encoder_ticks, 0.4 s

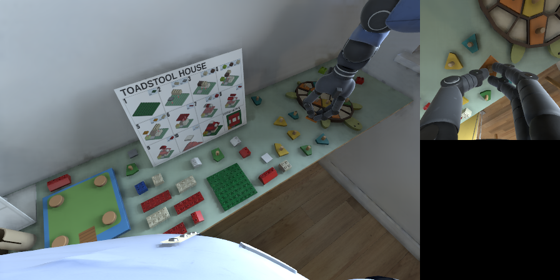R joints 117 44 -124 114 -69 11 -112, 703 -278 82, 0 0 -100, -4 -100 0, 0, tips 0 -13 176, 15 13 179, -15 6 176. Torso joints 607. Base. Camera 126 10 613, 56 13 -82, 22 -97 -1
3376,2546,633,3340,1266,2176,777,0,0,-13,176,15,13,179,-15,6,176,607,0,0,2048

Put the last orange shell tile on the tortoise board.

3368,2510,644,3260,1253,2209,928,0,0,-7,174,15,4,175,-15,6,176,605,0,0,2048
